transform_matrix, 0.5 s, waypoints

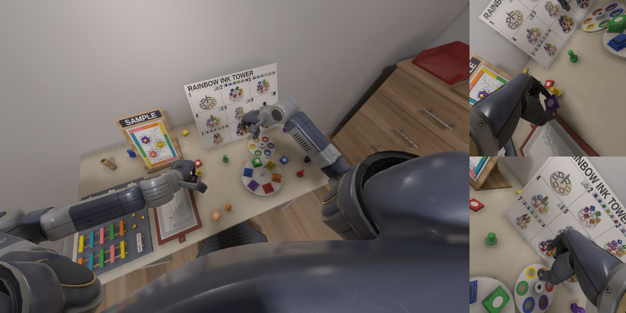R 501 -197 114, 0 0 -100, 91 42 0, 30, tips 15 16 124, 15 78 125, 7 44 74, -10 40 66, -22 39 59. L 373 83 75, 2 -1 -100, -94 34 -2, 17, tips 15 -24 124, 16 -66 125, 7 -45 63, -10 -42 56, -22 -42 50. Base. Head -15 60. Camera 97 -18 662, 48 -13 -87, -26 -96 0
right matrix: -0.420 0.907 0.000 0.501 0.907 0.420 0.005 -0.197 0.004 0.002 -1.000 0.114; gripper: 0.030; thumb: 0.015 0.016 0.124; index: 0.015 0.078 0.125; middle: 0.007 0.044 0.074; ring: -0.010 0.040 0.066; little: -0.022 0.039 0.059
left matrix: -0.342 -0.940 0.022 0.373 -0.940 0.342 -0.006 0.083 -0.001 -0.023 -1.000 0.075; gripper: 0.017; thumb: 0.015 -0.024 0.124; index: 0.016 -0.066 0.125; middle: 0.007 -0.045 0.063; ring: -0.010 -0.042 0.056; little: -0.022 -0.042 0.050
base: 0.000 0.000 0.000
head: -0.268 1.047

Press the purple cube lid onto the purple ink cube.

right matrix: -0.421 0.907 0.000 0.501 0.907 0.421 0.004 -0.198 0.004 0.002 -1.000 0.113; gripper: 0.031; index: 0.015 0.079 0.125; ring: -0.010 0.041 0.066; little: -0.021 0.039 0.059
left matrix: -0.760 -0.649 0.014 0.312 -0.649 0.760 -0.016 -0.108 0.000 -0.021 -1.000 0.079; gripper: 0.002; thumb: 0.017 -0.041 0.119; index: 0.018 -0.050 0.120; ring: -0.010 -0.043 0.056
head: -0.267 1.046
